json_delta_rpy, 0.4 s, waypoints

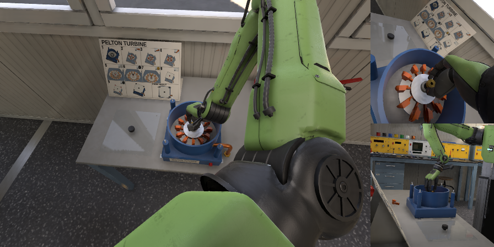R 374 -293 136, -4 -1 -100, 98 -21 -4, 22, tips 15 27 124, 24 64 125, 6 64 126, -10 40 66. Base. Head -37 57. Camera 106 -43 707, 43 -33 -84, -61 -80 0

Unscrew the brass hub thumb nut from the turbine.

{"arm": {"position": {"x": 0.0, "y": -0.2, "z": 0.7}, "rotation": {"roll": 1.2, "pitch": 2.4, "yaw": 10.0}, "grip": 0.04, "thumb": {"thumb_x": 1.0, "thumb_y": 11.8, "thumb_z": -2.6}, "index": {"index_x": -0.8, "index_y": -6.0, "index_z": -1.6}, "middle": {"middle_x": -0.5, "middle_y": -6.3, "middle_z": -2.1}, "ring": {"ring_x": 0.0, "ring_y": 0.0, "ring_z": -3.0}}, "base": {"forward": 0.1, "left": 0.0, "turn_left": 0.0}}
